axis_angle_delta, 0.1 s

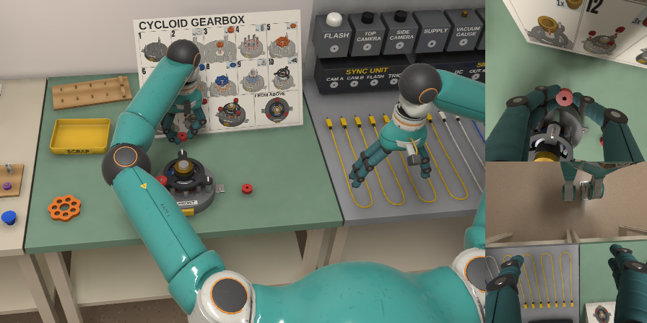R 346 -136 205, 0 0 -100, 0 100 0, 126, tips 0 -75 146, 12 74 147, -12 74 147. L 643 269 72, 0 4 -100, 19 -98 -4, 16, tips 0 17 145, 12 -16 147, -12 -16 146. Base. Camera -418 302 1081, 68 -12 -72, -13 -99 4

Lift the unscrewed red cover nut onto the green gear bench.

right position: 0.0 0.0 0.1
left position: 0.1 0.0 -2.0; rotation: 0.01 0.01 -1.00 19.0; gripper: 0.1; thumb: 0.0 -1.7 -0.7; index: 0.0 1.2 -0.5; middle: 0.0 1.1 -0.4
